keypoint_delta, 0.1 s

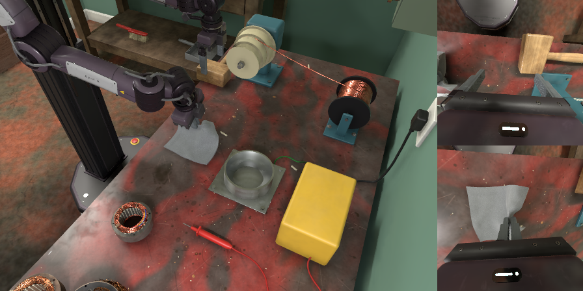R -77 690 686, 12 95 28, 39 -31 87, 4. L -24 627 923, 0 100 0, 46 0 89, 110. Camera 762, 0 76 65, 100 1 0

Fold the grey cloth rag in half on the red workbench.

R488507476519487538514483528 L500500500
